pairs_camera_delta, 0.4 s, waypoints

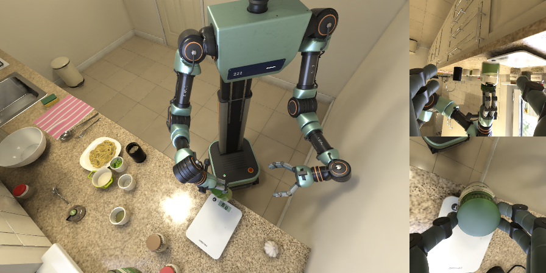R 50 217 771, 45 47 75, 88 -11 -46, 46, tips 0 -32 145, 12 32 146, -12 31 146. L 300 187 795, -82 26 51, -4 86 -50, 104, tips 0 61 146, 12 -60 147, -12 -60 147. Camera 1815, -8 -54 -84

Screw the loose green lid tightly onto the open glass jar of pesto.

R: position x=-158 y=-13 z=-17 rotation rx=+7.0 ry=+1.2 rz=+19.8 grip=-15 thumb thumb_x=+0 thumb_y=+27 thumb_z=-8 index index_x=+0 index_y=-23 index_z=-6 middle middle_x=+0 middle_y=-21 middle_z=-5 | L: position x=-1 y=+0 z=+0 rotation rx=+0.1 ry=-0.1 rz=+0.2 grip=+1 thumb thumb_x=+0 thumb_y=+1 thumb_z=+0 index index_x=+0 index_y=+0 index_z=+0 middle middle_x=+0 middle_y=-1 middle_z=+0
